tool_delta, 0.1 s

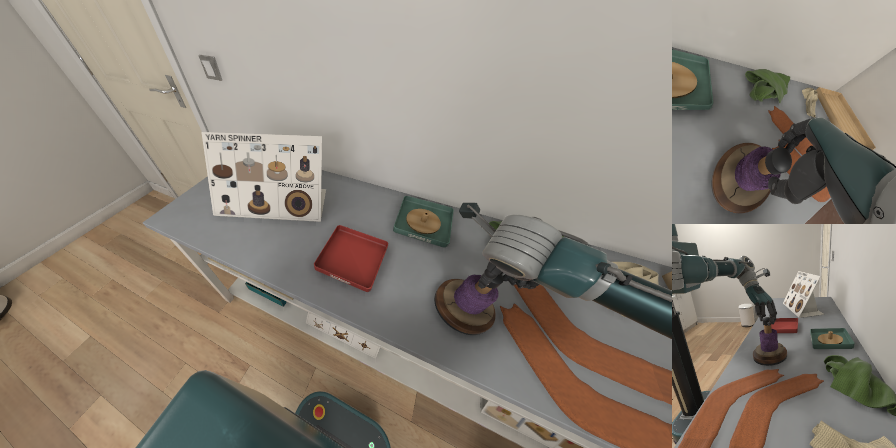R 353 457 243, 0 100 0, 93 0 38, 45, tips 15 17 124, 24 77 125, 7 77 125, -10 40 66, -22 39 60. Base. Camera 630, 0 75 67, 100 0 0

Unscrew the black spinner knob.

R502503501500500500490t500505500i500495500m500496500r500500499l500499499 B500500500
